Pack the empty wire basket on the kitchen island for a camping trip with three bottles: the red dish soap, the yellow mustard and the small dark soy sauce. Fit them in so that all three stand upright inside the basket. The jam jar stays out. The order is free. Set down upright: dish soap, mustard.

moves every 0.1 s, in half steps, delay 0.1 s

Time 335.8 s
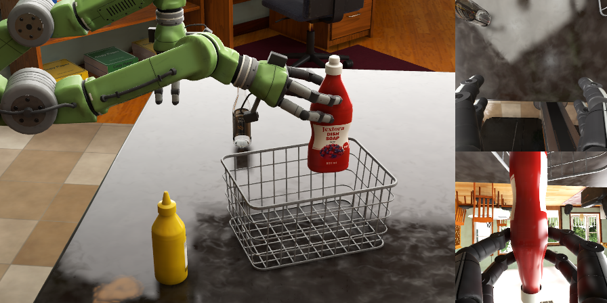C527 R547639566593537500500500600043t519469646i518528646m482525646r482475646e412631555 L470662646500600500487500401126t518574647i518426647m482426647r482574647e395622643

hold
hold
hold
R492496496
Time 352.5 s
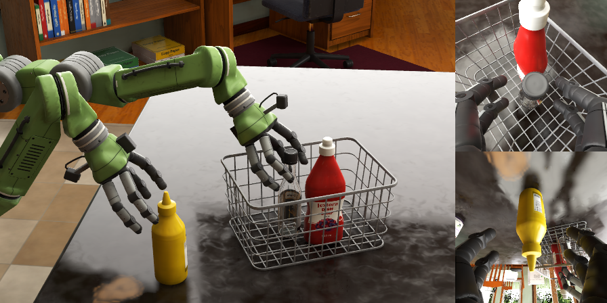C527 R466678540554584497504501600095t519445647i518556647m482556647r482444647e379682543 L529677575557577472460496408066t518541647i518459646m482459647r482542647e421646616

R530546502501500508500t500503500i500488500m500488500r500512500 L440410534502502499500
R515524501t500505500i500488500m500488500r500512500e513502500 L427426545e471514521
R504508501t500507500i500488500m500488500r500512500e502498499 L419438554503502501500e464520525
Rt500509500i500488500m500488500r500512500e500496500 L415458560e461528528
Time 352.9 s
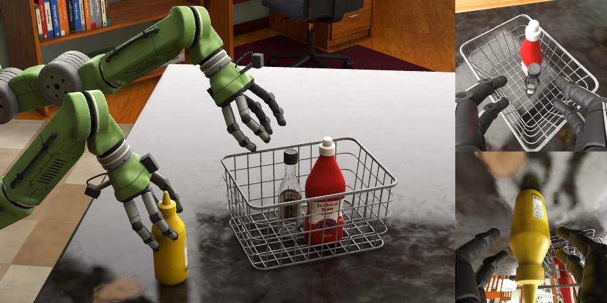C527 R472687540550587498504500600075t519450647i518541647m482542647r482458647e383684543 L517660582558576472459497409066t518541647i518459646m482459647r482542647e416646620

Rt500509500i500488500m500488500r500512500 L414468564503502501500t500501500
Rt500509500i500488500m500488500r500512500 L414486568503502503500
Rt500511500i500495500m500495500r500505500 L415492572503502503500
Rt500512500i500500499m500494500r500500499 L418498573503502503500
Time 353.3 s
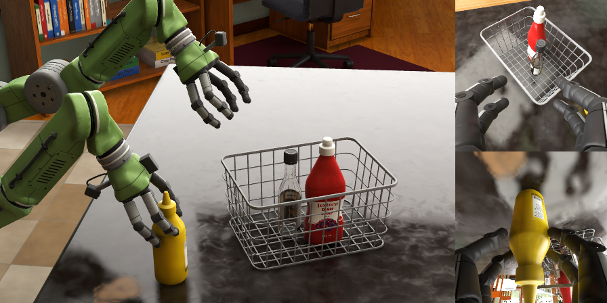C527 R472687540550587498504500600052t519462647i518530647m482529647r482470647e382683543 L500654596558576472458499409067t518542647i518459646m482459647r482542647e406654626

Rt500512500 L421502572
Rt500504499i500488498m500491498r500510498 L435504561503502503500
Rt500513496i500472492m500476492r500524493 L450504550
Rt500523492i500460484m500464484r500536486 L472502529
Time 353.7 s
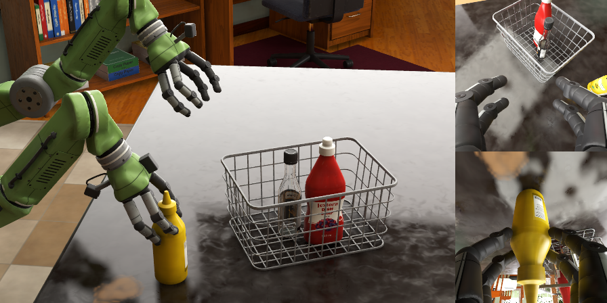C527 R472687540550587498504500600047t519467647i518530647m482526647r482472646e382683543 L485654609558577473457500409067t518542647i518459646m482459647r482542647e395660634

Rt499527491i500460483m500464483r500538484 L489502512501500502500
Rm500466484
Rt499526491
Rm500466483
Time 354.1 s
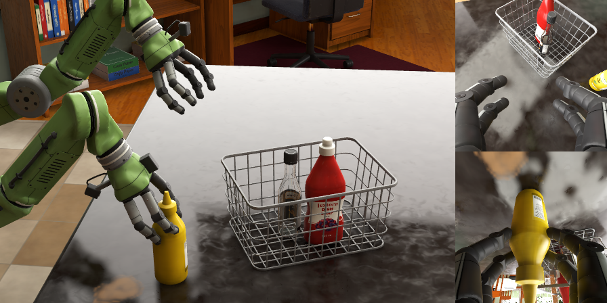C527 R472687540550586498504500600045t519468647i518528646m482524646r482472646e382683543 L483655612558577473457500410067t518542647i518459646m482459647r482542647e392660636

Ri500462484
L497500499
hold
hold
L498500501
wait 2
R503470503500496500500 Le510508499
R511438507501490502500
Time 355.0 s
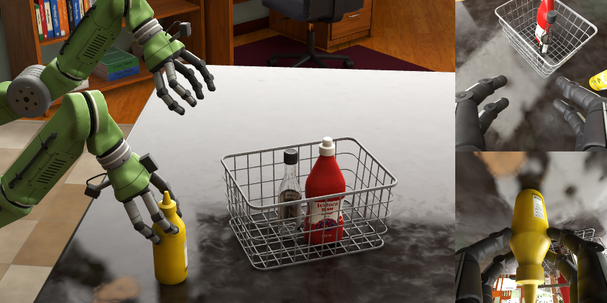C527 R472687540550586498504500600044t519468646i518528646m482524646r482473646e382683543 L483655612557577473457500410067t518542647i518459646m482459647r482542647e392660636

R526408514500488500500
R534400524500488500500
R538394529500488500500
R540394530500486500500
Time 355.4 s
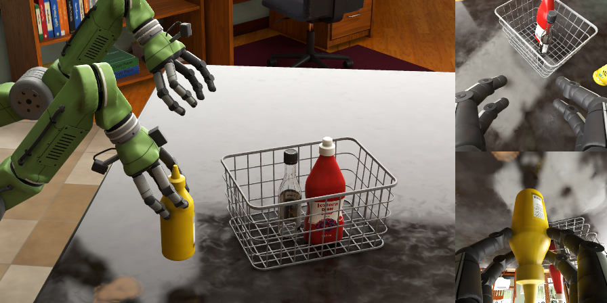C527 R477672543549587502497500600044t519468646i518528646m482524646r482473646e390671543 L484655612557577473457500410067t518542647i518459646m482459647r482542647e393661636

R547398532500486500500
R554402532499486498500 L497498499
R564414537499484498500
R573430540501482497500
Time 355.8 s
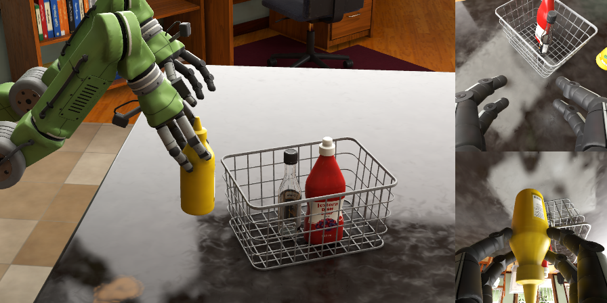C527 R488652549547588506487500599044t519468646i518528646m482524646r482473646e401650545 L484655612557577473457500410067t518542647i518459646m482459647r482542647e393661635

R582454545501484497500
R584478545501486496500
R573498538501488496500
R556506527501492496500
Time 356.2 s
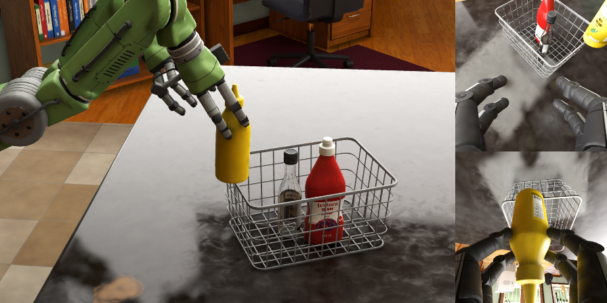C527 R505643558546588511476500597044t519468646i518528646m482524646r482473646e412631548 L484655612557577473457500410067t518542647i518459646m482459647r482542647e393661635

R531504515501496496500
hold
hold
hold
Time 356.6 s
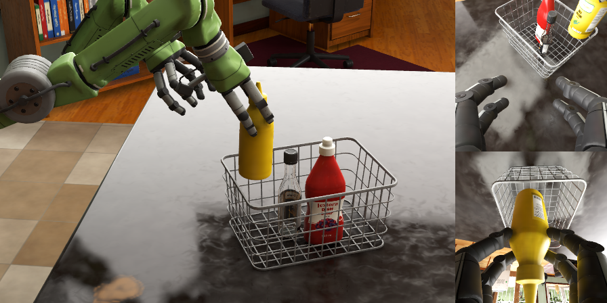C527 R513644562546588513472500596044t519468646i518528646m482524646r482473646e414623549 L484655612557577473457500410067t518542647i518459646m482459647r482542647e393661635

hold
hold
hold
R493496498
hold
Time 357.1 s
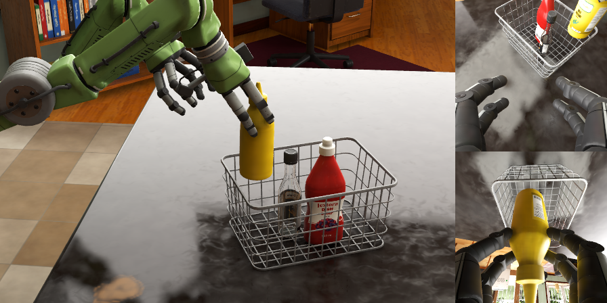C527 R513644561547587513472500596044t519468646i518528646m482524646r482473646e415624549 L484655612557577473457500410067t518542647i518459646m482459647r482542647e393661635

hold
hold
R507534502
R520572503
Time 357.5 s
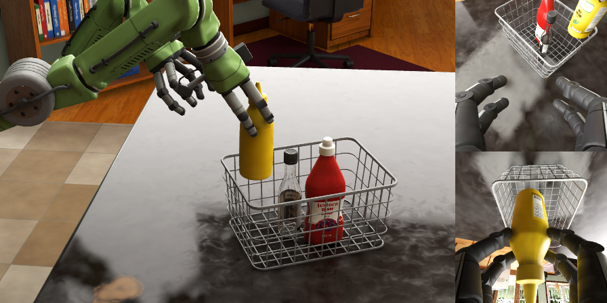C527 R513644561547587513472500596044t519468646i518528646m482524646r482473646e415624549 L484655612557577473457500410067t518542647i518459646m482459647r482542647e393661635

R525604506
R524606507
R513608506i501462484m501466484r501537483
R503602503
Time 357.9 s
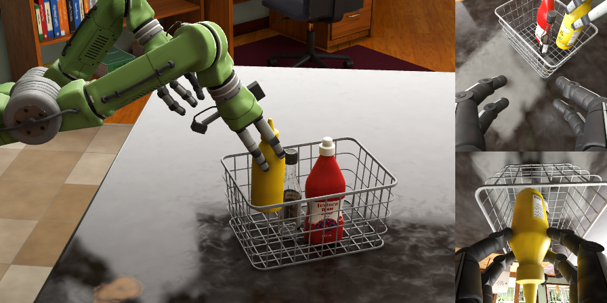C527 R519665563546588513472500596044t519468646i518528646m482524646r482473646e416633549 L484655612557577473457500410067t518542647i518459646m482459647r482542647e393661635

R497588499
R496570495
R494550496
R495534498
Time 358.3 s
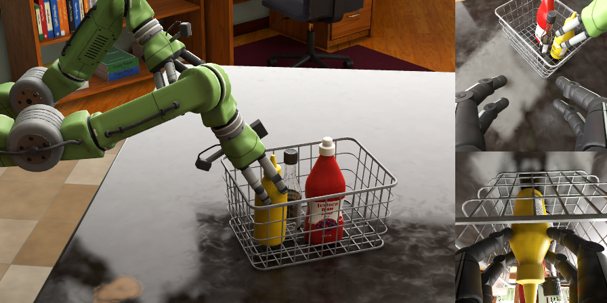C527 R520683562547588513472500596044t519468646i518528646m482523646r482473646e416647549 L484655612557577473457500410067t518542647i518459646m482459647r482542647e393661635

R496514499
hold
hold
hold
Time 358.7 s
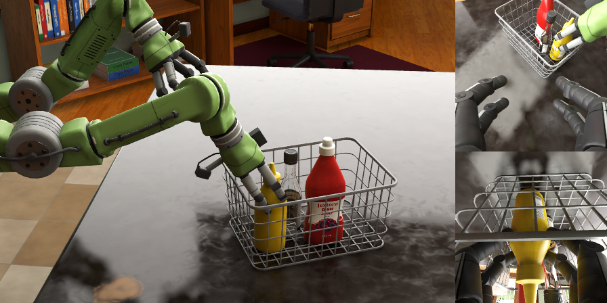C527 R520685562547587513472500596044t519468646i518528646m482524646r482473646e415650549 L483655612557577473457500410067t518542647i518459646m482459647r482542647e393661635

R497506499t499519494i501471490m501474489r501529489
Rt500507499i500489498m500490498r500510498
R496506499t500499500i500501500m500501500r500499500
Rt500499500i500501500r500499500
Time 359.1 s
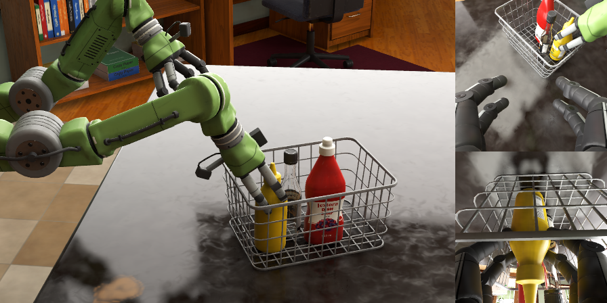C527 R520685562547587513472500596047t520467647i518530647m482524647r482472646e415650549 L483655612557577473457500410067t518542647i518459646m482459647r482542647e393661635

Rt500498500i500501500m500502500r500499500
Rt500498500i500501500m500502500r500498500
Rt500495500i500506500m500507500r500493500
Rt499489500i500513500m500518500r500486500
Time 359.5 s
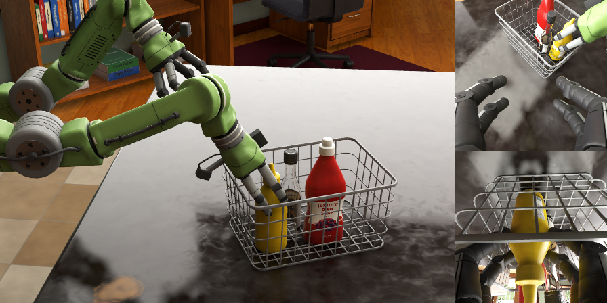C527 R520686562547587513472500596051t519464647i518532647m482527647r482469646e415650549 L484655612557577473457500410067t518542647i518459646m482459647r482542647e393661635

Rt499487500i500516500m500521500r500482500
R494498500t499493500i500510500m500514500r500489500
Rt500499500
Rm500501500
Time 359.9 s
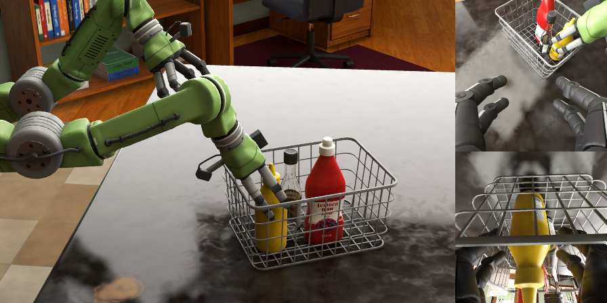C527 R520686562547587513472500596077t519453647i518546647m482546647r482454646e415650549 L484655612557577473457500410067t518542647i518459646m482459647r482542647e393661635

Rt500501500
hold
R496494499
R493474498502502499500
R486448496
R475424494499502498500
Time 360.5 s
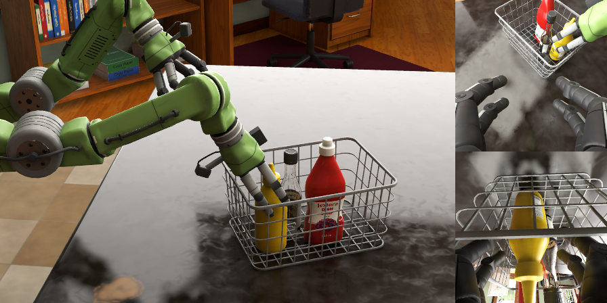C527 R520683562547587514473500596076t519454647i518546647m482546647r482454646e415650549 L484655612557577473457500410067t518542647i518459646m482459647r482542647e393661635

R459416491500504500500
R444418486500504500500
R431428478500504500500
R419442473500502500500
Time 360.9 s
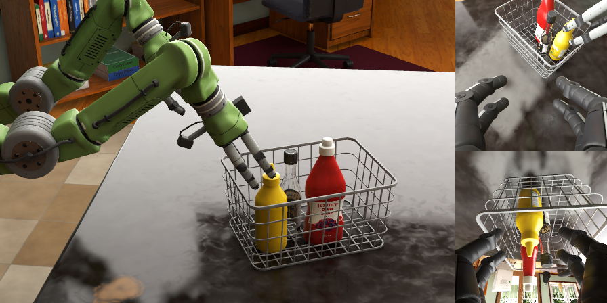C527 R511667560549586512475500597076t519454647i518546647m482546647r482453646e413650549 L484655612557577473457500410067t518542647i518459646m482459647r482542647e393661635

R411452470502504499500
R409466470
R414478471501502502500
R424488476499502503500
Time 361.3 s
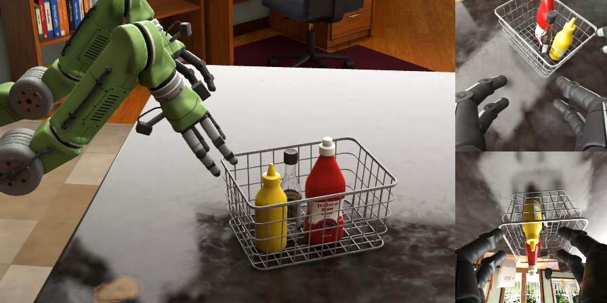C527 R494658555551585512477500597076t519454647i518546647m482546647r482453646e407657546 L484655612557577473457500410067t518542647i518459646m482459647r482542647e393661635

R438494481499502503500
R464500489
hold
hold
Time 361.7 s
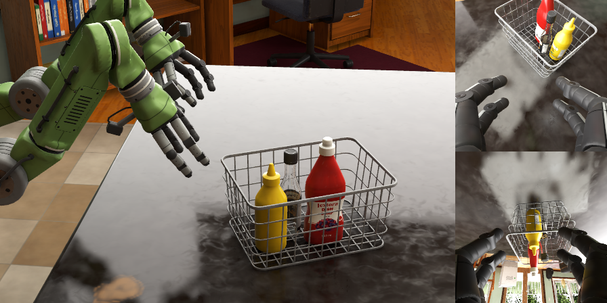C527 R483657551551585511478500598076t519454647i518546647m482546647r482453646e400661544 L483655612557577473457500410067t518542647i518459646m482459647r482542647e394661635

hold
hold
hold
hold
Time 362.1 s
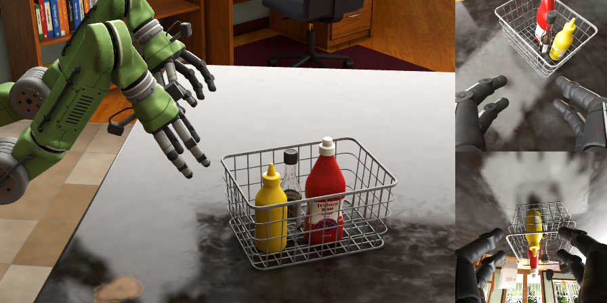C527 R484657551550586511478500598076t519454647i518546647m482546647r482453646e400660544 L484655612557577473457500410067t518542647i518459646m482459647r482542647e393661635

hold
hold
hold
hold
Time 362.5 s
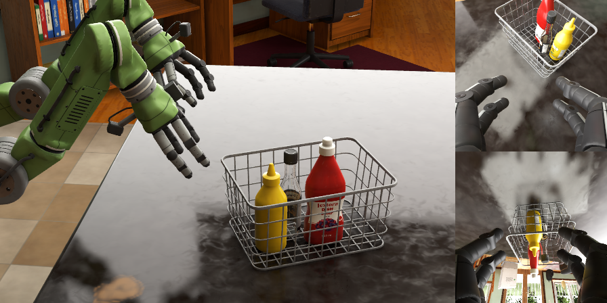C527 R484657551550586511478500598076t519454647i518546647m482546647r482453646e400660544 L484655612557577473457500410067t518542647i518459646m482459647r482542647e393661635

hold
hold
hold
hold
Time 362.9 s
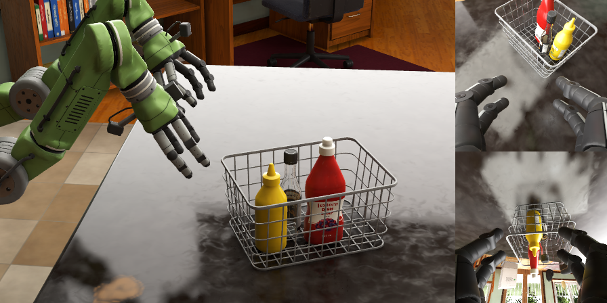C527 R484657551550586511478500598076t519454647i518546647m482546647r482453646e400660544 L484655612557577473457500410067t518542647i518459646m482459647r482542647e393661635

done
